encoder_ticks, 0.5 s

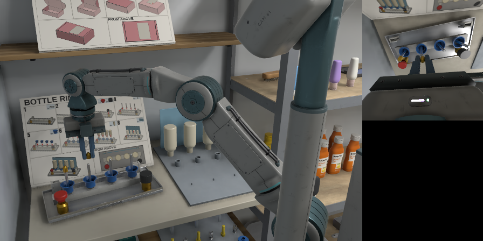R joints -41 39 9 57 -6 84 48, 498 437 149, 0 0 -100, 0 -100 0, 13. Torso joints 329. Base. Camera -456 497 633, 87 -33 -38, -35 -94 0
1587,2490,2148,2701,1983,3006,2592,13,329,0,0,2048

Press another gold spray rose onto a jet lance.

1584,2497,2148,2707,1983,2992,2596,0,329,0,0,2048
